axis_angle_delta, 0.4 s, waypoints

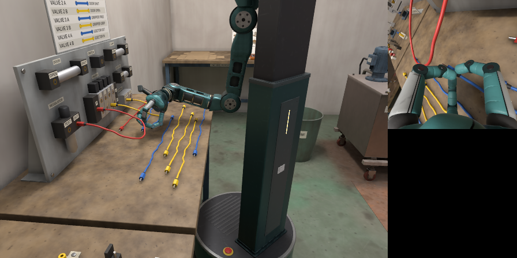R 213 416 865, -22 80 -56, 48 -41 -78, 5, tips 0 0 130, 13 7 138, -15 9 137. Base. Camera -690 864 1290, 71 -56 -42, -62 -78 -2

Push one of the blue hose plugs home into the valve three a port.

position: 4.0 -0.8 2.7; rotation: 0.43 -0.26 -0.87 28.3; gripper: 0.0; thumb: 0.0 0.0 0.2; index: -1.2 -0.7 -0.9; middle: 1.2 -0.7 -0.9
base: 0.0 0.0 0.0
